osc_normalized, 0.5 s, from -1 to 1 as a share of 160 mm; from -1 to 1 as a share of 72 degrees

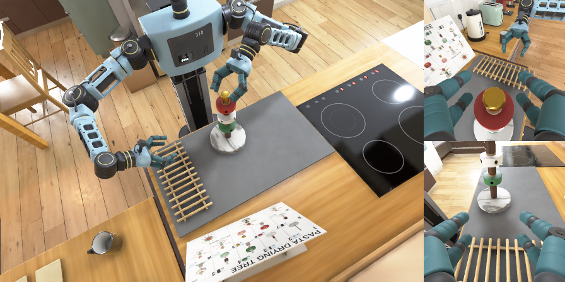R 458 -280 220, -9 86 -50, 100 8 -4, 68, tips 19 -42 131, 19 42 131, -19 42 131, -19 -42 131. L 428 -12 355, 36 -79 -50, -91 -42 0, 63, tips 19 40 131, 19 -39 131, -19 -41 131, -19 41 131. Base. Camera 886 -229 939, -46 14 -88, 44 89 -9

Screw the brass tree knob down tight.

[0.000, 0.002, 0.000, 0.000, 0.000, 0.000, -0.23, 0.000, 0.000, 0.000, 0.000, 0.000, 0.000, 0.000, 0.000, 0.000, 0.000, 0.000, 0.000, 0.022, 0.004, -0.037, 0.188, 0.178, 0.465, -0.04, 0.000, -0.011, 0.000, 0.000, -0.005, -0.001, 0.000, 0.011, -0.004, 0.000, -0.007, -0.001, 0.000, 0.000, 0.000]
